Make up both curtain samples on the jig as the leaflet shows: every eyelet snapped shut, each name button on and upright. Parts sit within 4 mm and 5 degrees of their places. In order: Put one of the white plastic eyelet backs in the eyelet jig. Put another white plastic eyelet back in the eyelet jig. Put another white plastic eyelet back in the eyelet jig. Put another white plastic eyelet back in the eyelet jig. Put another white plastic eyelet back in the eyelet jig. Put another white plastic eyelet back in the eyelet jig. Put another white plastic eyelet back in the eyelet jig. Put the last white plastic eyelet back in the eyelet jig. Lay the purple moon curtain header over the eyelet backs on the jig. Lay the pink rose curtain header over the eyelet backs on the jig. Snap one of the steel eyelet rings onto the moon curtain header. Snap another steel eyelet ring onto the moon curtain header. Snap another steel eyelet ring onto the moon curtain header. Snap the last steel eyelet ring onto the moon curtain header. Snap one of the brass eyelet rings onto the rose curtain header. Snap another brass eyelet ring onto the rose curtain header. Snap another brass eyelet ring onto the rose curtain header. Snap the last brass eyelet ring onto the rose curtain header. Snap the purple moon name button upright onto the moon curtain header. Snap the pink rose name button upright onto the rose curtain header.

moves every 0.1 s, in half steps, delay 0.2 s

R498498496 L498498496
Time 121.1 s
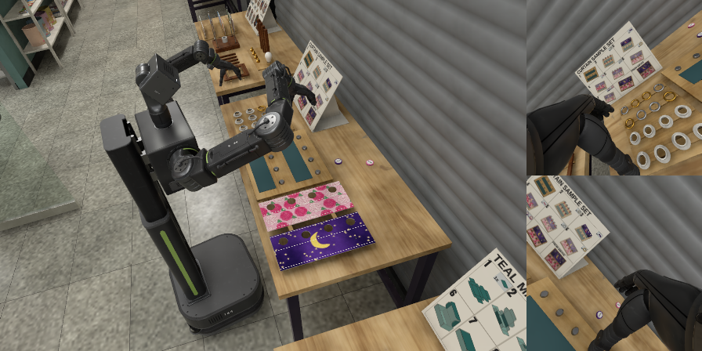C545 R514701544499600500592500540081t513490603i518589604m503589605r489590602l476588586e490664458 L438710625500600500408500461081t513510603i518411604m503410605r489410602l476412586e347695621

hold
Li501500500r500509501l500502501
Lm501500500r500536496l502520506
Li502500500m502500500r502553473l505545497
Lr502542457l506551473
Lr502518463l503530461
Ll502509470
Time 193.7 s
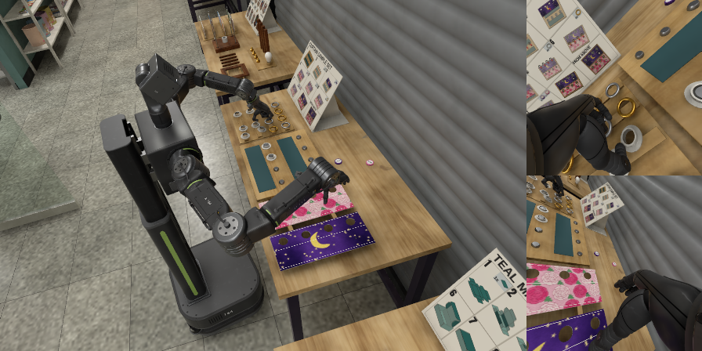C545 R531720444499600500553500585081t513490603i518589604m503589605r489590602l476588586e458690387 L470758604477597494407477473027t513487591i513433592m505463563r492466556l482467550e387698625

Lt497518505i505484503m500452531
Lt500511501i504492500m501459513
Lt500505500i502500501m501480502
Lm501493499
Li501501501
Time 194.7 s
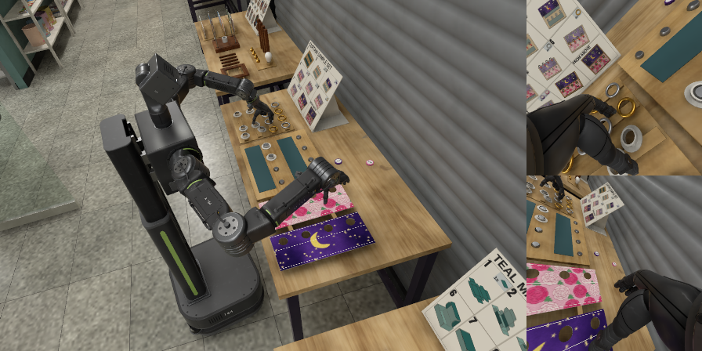C545 R531720444499600500553500585081t513490603i518589604m503589605r489590602l476588586e458690387 L470758604477597494407477473068t513500605i520421607m505418605r492466556l482467550e387698625

L499504498501500497500t500494500i500511500m500512500
L499504498501500497500t500494500i500510500m500505500
L500504500i500505500m500505500
Lt500498500i500500499m500502500r500500499
Lt500501500i500501500m500501500
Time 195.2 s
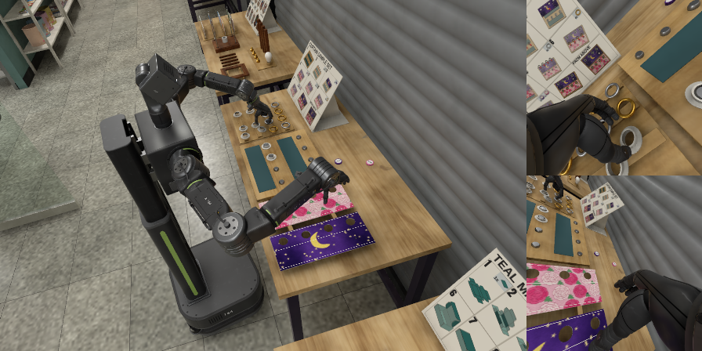C545 R531720444499600500553500585081t513490603i518589604m503589605r489590602l476588586e458690387 L470759604478598494406478473042t513488605i520434606m505433605r492466556l482467550e387698625

Lt500499500i500502500m500501500
Lt500497499r500500499l500500499
Lt500499500i501500500r500500501
Li501500500r500500501
Li500499500
L497502499i499500500l500500501
L496504500
L496508500
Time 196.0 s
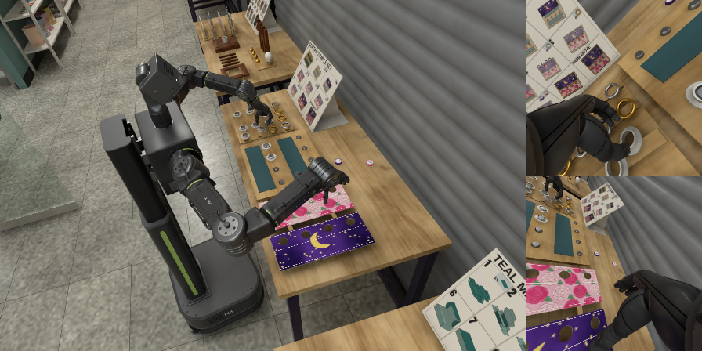C545 R531720444499600500553500585081t513490603i518589604m503589605r489590602l476588586e458690387 L470759604479598494406478473036t513485605i520436605m505436605r492466556l482467549e387698625

L496510500
L495514498
L495516498
L492520497
L493520499
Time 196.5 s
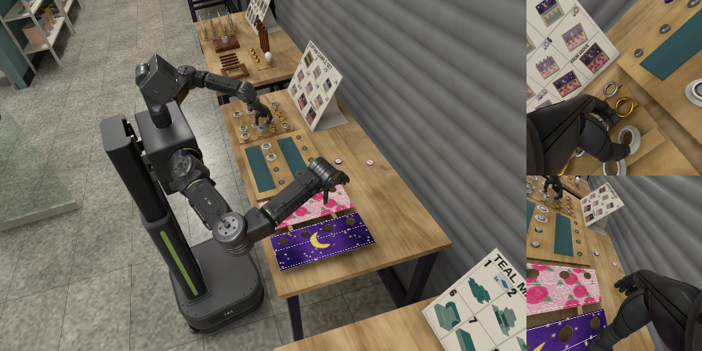C545 R531720444499600500553500585081t513490603i518589604m503589605r489590602l476588586e458690387 L470761604479598494406478473036t513485605i519436605m505436605r492466556l482467550e387699625

L493520499
L494516501
L496514500
L496510500
L496506500
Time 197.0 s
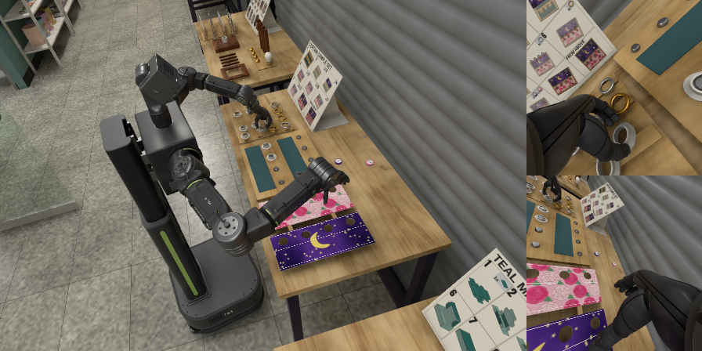C545 R531720444499600500553500585081t513490603i518589604m503589605r489590602l476588586e458690387 L469765603479598494406478473036t513485605i519436605m505436605r492466556l482467550e387700625

hold
hold
hold
L497500499t500496500i500504500m500504500
L497502499t500495500i500505500m500505500
Lt500495500i500505500m500505500
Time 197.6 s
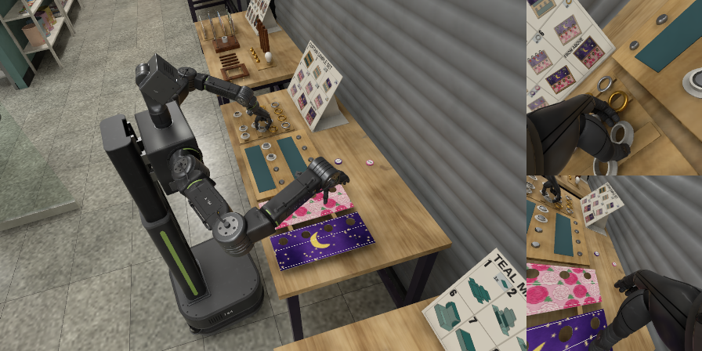C545 R531720444499600500553500585081t513490603i518589604m503589605r489590602l476588586e458690387 L469766603479598494406478473036t513485605i519436605m505436605r492466556l482467550e387701625

Li500501500m500501500r500500499l501500499
Lt500497499m500501499r500500498l501500498
Lt500496499i500501500m500502499
Lr500500498l500500498
L498500501m500502500
L496500502501500497500
L496500500500502496500
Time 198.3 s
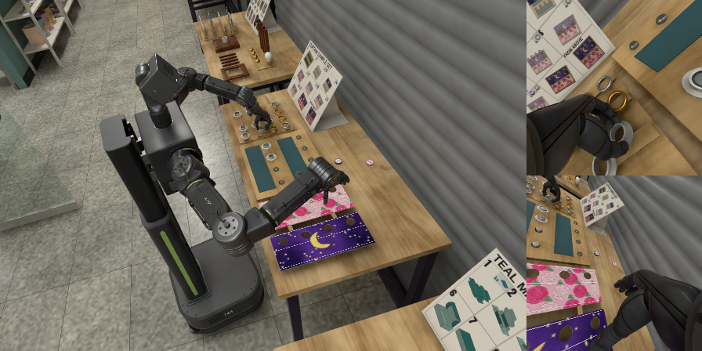C545 R531720444499600500553500585081t513490603i518589604m503589605r489590602l476588586e458690387 L469766603479598494406478473028t513481605i520441605m505440605r492466553l482467548e387701625

L494498496501502493500
L490496494502504490500
L489496492503506487500
L487496491502508486500
L486496489503508483500
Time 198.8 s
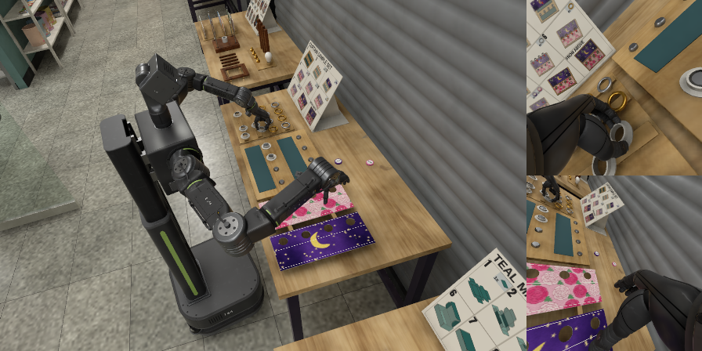C545 R531720444499600500553500585081t513490603i518589604m503589605r489590602l476588586e458690387 L468766603483598495405482474028t513481604i520441605m505440605r492466553l482467548e385701625

L485496487503508483500
L485496487503510483500
L484498486503510483500
L486498485502510486500
L487498487503508487500
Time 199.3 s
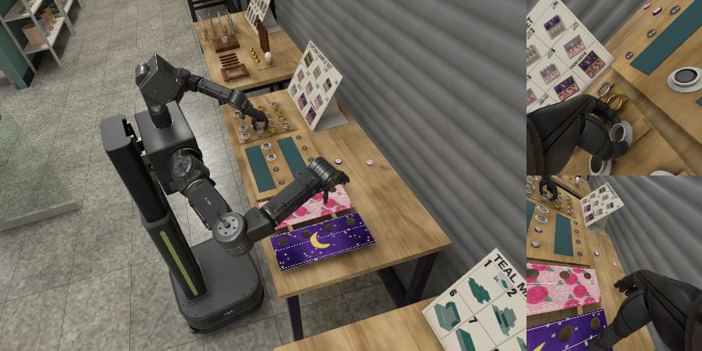C545 R531720444499600500553500585081t513490603i518589604m503589605r489590602l476588586e458690387 L466765601494600498402494479028t513481604i520441605m505440605r492466553l482467548e379701626

L488498490502506490500
L493502495501504493500
L494502496
hold
hold
